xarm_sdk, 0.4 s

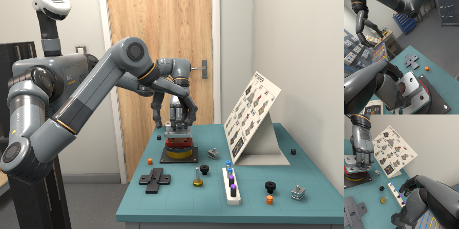R 515 -291 225, 0 -1 -100, 90 43 0, 59, tips 17 9 124, 27 84 125, 6 84 124, -16 85 121. L 505 -32 130, 1 1 -100, 0 100 1, 46, tips 17 -15 124, 26 -77 125, 6 -77 125, -15 -78 121. Base. Camera 596 -1046 467, -10 95 -28, 99 9 -6
right.set_servo_cartesian([514.6, -291.4, 224.9, -179.8, 0.3, 115.2])
right.set_gripper_position(522)
right.move_thumb(17.0, 8.8, 123.6)
right.move_index(27.0, 84.3, 124.5)
right.move_middle(5.6, 84.3, 124.3)
right.move_ring(-16.0, 84.7, 121.1)
left.set_servo_cartesian([504.8, -32.2, 129.9, 179.4, 0.6, 179.8])
left.set_gripper_position(406)
left.move_thumb(16.8, -14.9, 123.8)
left.move_index(26.3, -77.0, 124.5)
left.move_middle(5.6, -77.4, 124.6)
left.move_ring(-15.4, -77.8, 120.8)
base.move(0.0, 0.0, 0.0)

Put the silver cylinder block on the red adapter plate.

right.set_servo_cartesian([514.5, -291.3, 225.0, -179.9, 0.3, 115.2])
right.set_gripper_position(521)
right.move_thumb(16.9, 9.0, 123.6)
right.move_index(26.8, 83.8, 124.5)
right.move_ring(-16.3, 84.8, 121.1)
left.set_servo_cartesian([505.0, -32.3, 121.6, 179.5, 0.7, 179.9])
left.set_gripper_position(273)
left.move_thumb(19.8, -49.1, 114.6)
left.move_index(24.3, -56.5, 119.7)
left.move_middle(5.6, -65.0, 121.6)
left.move_ring(-15.4, -73.5, 120.1)
